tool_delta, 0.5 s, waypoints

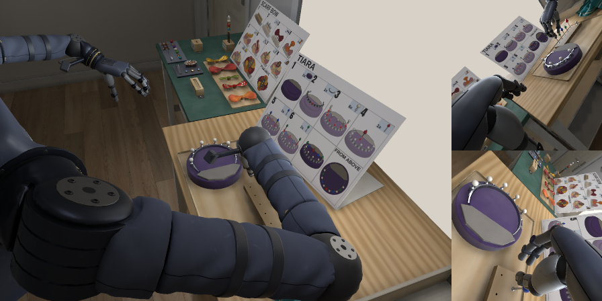R 69 646 664, 18 98 9, -17 -6 98, 16, tips 15 31 124, 24 62 126, 6 62 125, -10 41 65, -21 39 59. L -313 593 951, 34 94 -8, -91 35 22, 96, tips 15 12 123, 21 -106 124, 4 -106 125, -13 -107 122, -28 -104 102. Base. Camera 738, 0 66 75, 100 -1 0

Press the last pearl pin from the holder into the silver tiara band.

R467327513493484473499t500500500i500500500m500500500r500500499l500500501 L500500500t500500500 B500500500
